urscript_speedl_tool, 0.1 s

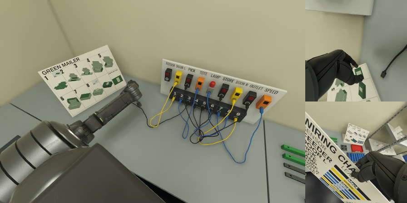R 719 137 -328, -18 98 -6, 92 19 35, 0, tips 12 33 104, 18 43 105, 3 43 104, -11 41 101, -23 42 91. L -146 580 601, -61 69 38, -49 5 -87, 14, tips 12 -21 104, 12 -58 105, 5 -36 62, -8 -33 56, -18 -33 50. Base. Head 37 49. Camera 1540, 0 75 66, 100 0 0

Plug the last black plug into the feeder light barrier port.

speedl(in_tool([-0.003, 0.004, 0.002, 0.00, 0.00, 0.00]), a=5) # right
rq_move(255) # right
set_thumb([0.000, 0.000, 0.000]) # right
set_index([0.000, 0.000, 0.000]) # right
set_middle([0.000, 0.000, 0.000]) # right
set_ring([0.000, 0.000, 0.000]) # right
set_little([0.000, 0.000, 0.000]) # right
speedl(in_tool([-0.067, 0.106, 0.057, -0.15, -0.12, 0.03]), a=5) # left
rq_move(213) # left
set_thumb([0.000, 0.000, 0.000]) # left
set_index([0.000, 0.000, 0.000]) # left
set_middle([0.000, 0.000, 0.000]) # left
set_ring([0.000, 0.000, 0.000]) # left
set_little([0.000, 0.000, 0.000]) # left
set_base([0.000, 0.000, 0.00])
set_head([0.00, 0.00])
